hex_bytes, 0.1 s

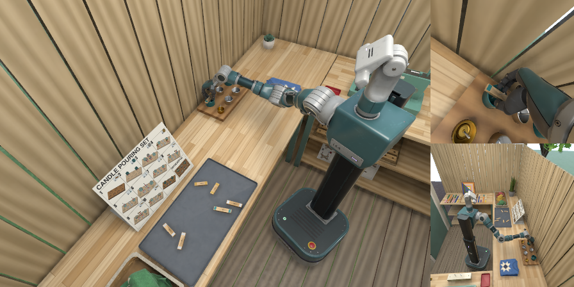R -105 1111 1205, 1 100 -1, -86 2 51, 25, tips 15 27 124, 24 67 126, 6 67 125, -10 41 64, -22 40 58. Base. Camera 1187, -5 79 61, 100 6 0

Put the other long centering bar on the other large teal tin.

84F7B9762800800800B7680080080080080C8008008178008037F3808800800800800800800
